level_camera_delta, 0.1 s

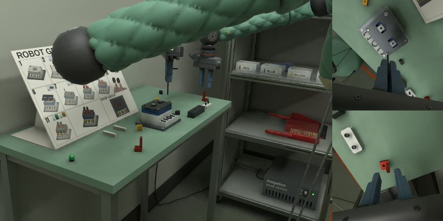R 184 349 1427, 0 100 0, -76 0 65, 26. L 19 265 1152, 0 100 0, -17 0 99, 3. Base. Camera 1224, 1 32 95, 100 -4 0

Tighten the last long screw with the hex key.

R500500500 L507503504500470500497 B500500500
